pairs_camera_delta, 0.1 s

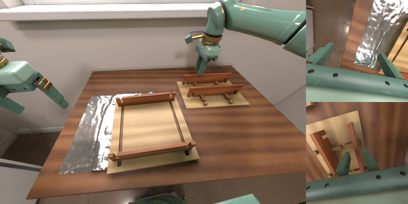R 226 -157 500, 0 64 77, -8 -76 64, 34. L -318 12 289, 0 64 77, 99 -11 9, 110. Base. Head -10 50. Camera 375, 0 -64 -77

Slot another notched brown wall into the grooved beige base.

R: position x=-1 y=+13 z=+12 rotation rx=+0.1 ry=+0.0 rz=-0.1 | L: position x=+0 y=+0 z=+0 | base forward=+0 left=+0 turn_left=+0.0 | head pan=+0.1 tilt=+0.0
